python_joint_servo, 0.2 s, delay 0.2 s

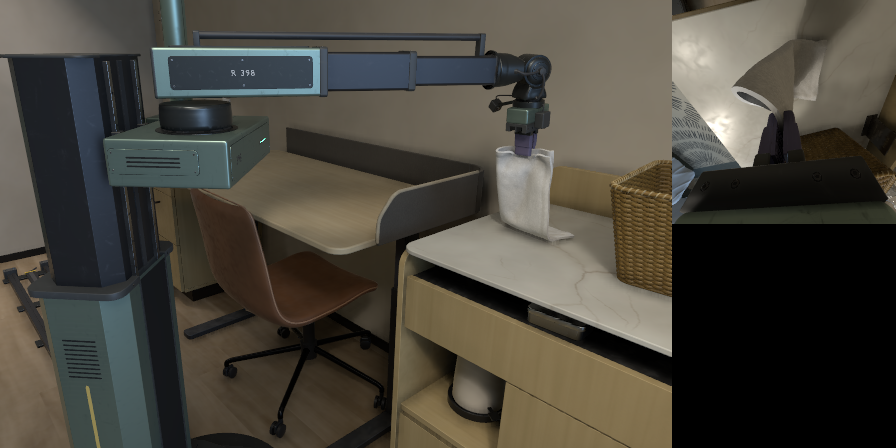R joints -18 168 168 2 -85 62, 764 232 687, 6 6 -100, 70 71 9, 4. Torso joints 834. Base. Camera 418 -1002 915, -8 94 -33, 100 9 0
arm.servo_j([-0.306, 0.168, 0.168, 0.038, -1.492, 1.082])
arm.gripper.move(0.004)
torso.move(0.834)
base.move(0.000, 0.000, 0.000)

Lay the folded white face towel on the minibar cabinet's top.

arm.servo_j([-0.306, 0.168, 0.168, 0.037, -1.493, 1.082])
arm.gripper.move(0.000)
torso.move(0.789)
